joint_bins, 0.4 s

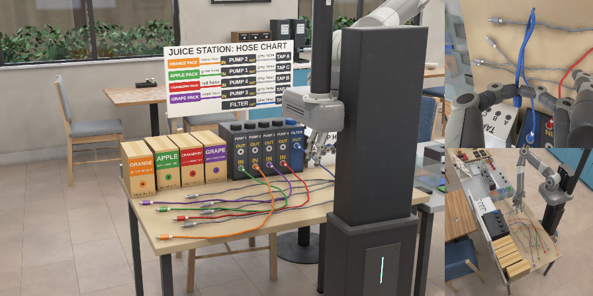R joints 67 65 51 138 -133 72 -43, 394 -159 963, 7 -30 -95, -11 95 -30, 2, tips 0 -15 158, 30 104 172, 0 10 161, -30 104 172. Torso joints 979. Base. Camera -1181 764 1508, 92 -28 -29, -30 -96 -2

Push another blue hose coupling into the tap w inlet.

144 122 126 93 155 102 82 0 128 128 128 128 134 124 128 129 128 128 134 124 128 128 128 128
